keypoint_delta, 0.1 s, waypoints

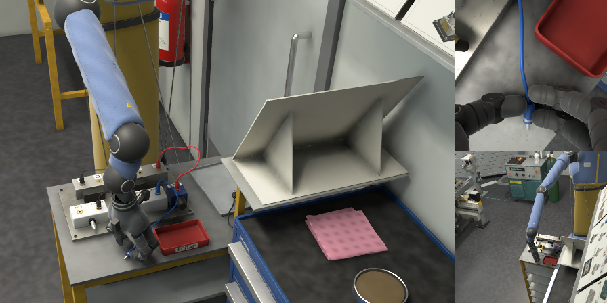R -173 1108 1119, 9 99 12, 82 0 -57, 3, tips 0 -16 158, 15 6 160, -15 12 160. Base. Camera 1116, 4 57 82, 100 -6 0

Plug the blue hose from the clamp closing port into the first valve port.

R500492501503500496495500501t500503499i500498498m500496498 B500500501
